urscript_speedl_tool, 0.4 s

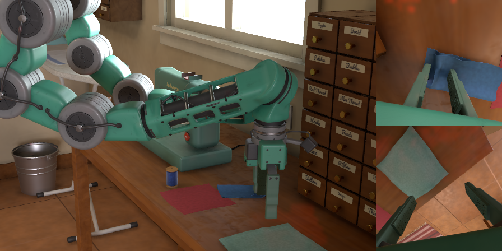R 161 489 1076, 0 100 0, 3 0 -100, 104. L 216 658 1502, 0 100 0, -100 0 -6, 35. Base. Camera 659, 0 29 96, 100 0 0

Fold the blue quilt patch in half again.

speedl(in_tool([0.000, 0.000, 0.000, 0.00, 0.00, 0.00]), a=5) # right
rq_move(0) # right
speedl(in_tool([0.000, 0.002, 0.008, 0.01, 0.00, 0.00]), a=5) # left
rq_move(195) # left
set_base([0.000, 0.000, 0.000])
